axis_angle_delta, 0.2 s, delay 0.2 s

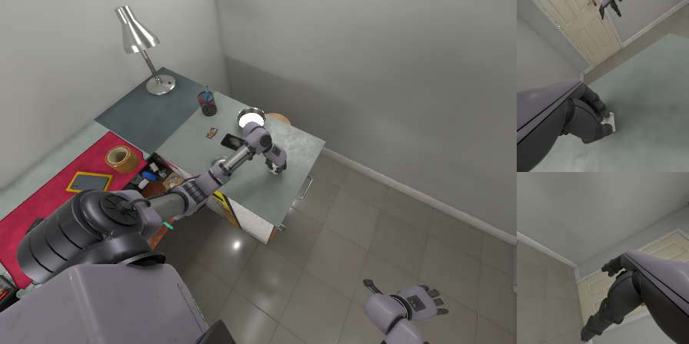R 535 -364 217, 26 -48 -83, 89 -21 40, 96, tips 15 -12 123, 26 105 124, 5 106 125, -16 106 122, -40 102 103. L 500 301 215, 0 1 -100, -48 88 1, 11, tips 15 -34 124, 22 -59 125, 5 -59 125, -11 -40 66, -27 -38 60. Base. Camera 199 48 967, 28 34 -90, 78 -63 0

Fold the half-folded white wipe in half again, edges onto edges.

right position: 0.0 0.0 0.0; thumb: 0.0 0.0 0.0; index: 0.0 0.0 0.0; middle: 0.0 0.0 0.0; ring: 0.0 0.0 0.0
left position: 0.4 0.0 -0.3; rotation: 0.20 0.97 0.17 0.2; gripper: 1.1; thumb: 0.0 -0.1 0.0; index: 0.0 0.0 0.1; middle: 0.0 -0.2 0.1; ring: 0.0 0.0 0.0; little: 0.0 -0.1 0.0
base: 0.0 0.0 0.0
